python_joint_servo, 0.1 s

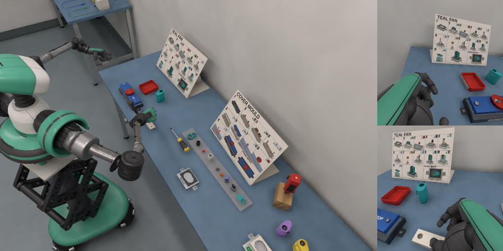R joints 42 81 -60 124 27 -32 109, 494 -225 92, 27 59 -76, 92 -39 1, 13, tips 15 27 125, 15 66 126, 7 44 74, -10 40 66, -21 39 59. L joints 81 37 -75 33 136 -65 -22, 665 250 142, -20 -70 -68, -96 28 0, 30, tips 16 -16 107, 16 -78 108, 6 -43 74, -10 -40 66, -22 -39 59. Torso joints 255. Base. Camera -232 -983 1237, 54 34 -77, 55 -84 1
right.servo_j([0.741, 1.411, -1.053, 2.165, 0.479, -0.560, 1.894])
right.gripper.move(0.013)
right.move_thumb(0.015, 0.027, 0.125)
right.move_index(0.015, 0.066, 0.126)
right.move_middle(0.007, 0.044, 0.074)
right.move_ring(-0.010, 0.040, 0.066)
right.move_little(-0.021, 0.039, 0.059)
left.servo_j([1.409, 0.640, -1.315, 0.578, 2.373, -1.127, -0.377])
left.gripper.move(0.030)
left.move_thumb(0.016, -0.016, 0.107)
left.move_index(0.016, -0.078, 0.108)
left.move_middle(0.006, -0.043, 0.074)
left.move_ring(-0.010, -0.040, 0.066)
left.move_little(-0.022, -0.039, 0.059)
torso.move(0.255)
base.move(0.000, 0.000, 0.000)

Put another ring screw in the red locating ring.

right.servo_j([0.618, 1.515, -1.042, 2.143, 0.235, -0.366, 2.189])
left.servo_j([1.409, 0.640, -1.315, 0.578, 2.373, -1.126, -0.377])
left.move_ring(-0.010, -0.040, 0.065)
left.move_little(-0.021, -0.039, 0.059)
